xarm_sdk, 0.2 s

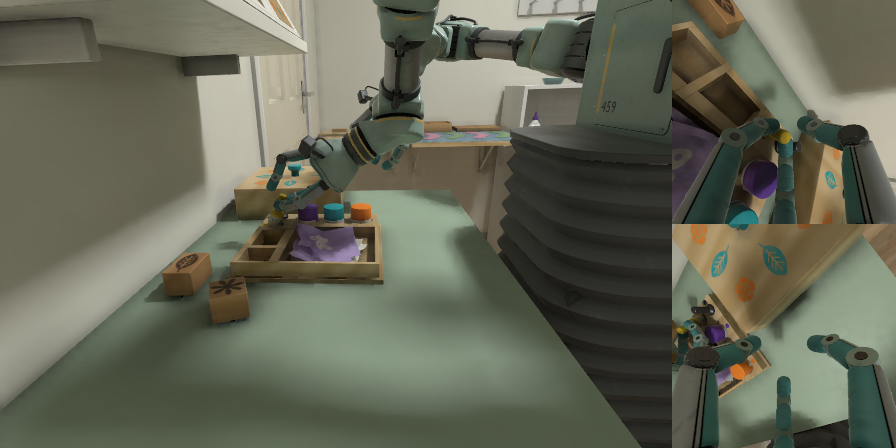R 457 -222 119, 36 13 -93, -87 -31 -38, 60, tips 0 -38 147, 33 19 146, -33 19 146. L 617 -47 82, 84 -7 -54, 53 -8 84, 20, tips 0 26 146, 14 -6 148, -12 -5 148. Base. Camera 455 566 261, 10 -93 -35, -99 -10 -3
right.set_servo_cartesian([456.7, -221.7, 118.8, -157.7, 0.3, -70.4])
right.set_gripper_position(357)
right.move_thumb(0.0, -37.7, 146.6)
right.move_index(33.0, 19.1, 146.4)
right.move_middle(-32.9, 18.7, 146.4)
left.set_servo_cartesian([616.5, -47.2, 82.0, 122.7, -1.7, 84.1])
left.set_gripper_position(122)
left.move_thumb(0.0, 26.0, 146.5)
left.move_index(14.4, -6.1, 148.4)
left.move_middle(-12.1, -4.9, 148.0)
base.move(0.0, 0.0, 0.0)

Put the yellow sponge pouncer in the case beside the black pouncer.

right.set_servo_cartesian([456.8, -221.7, 118.6, -157.7, 0.3, -70.4])
right.set_gripper_position(358)
right.move_thumb(0.0, -37.8, 146.5)
right.move_index(33.2, 19.1, 146.3)
right.move_middle(-33.3, 18.8, 146.3)
left.set_servo_cartesian([617.2, -47.2, 80.0, 125.8, -2.0, 84.0])
left.set_gripper_position(34)
left.move_thumb(0.0, 26.3, 146.5)
left.move_index(7.0, -4.9, 145.8)
left.move_middle(-4.8, -4.1, 145.4)
base.move(0.0, -0.1, 0.0)
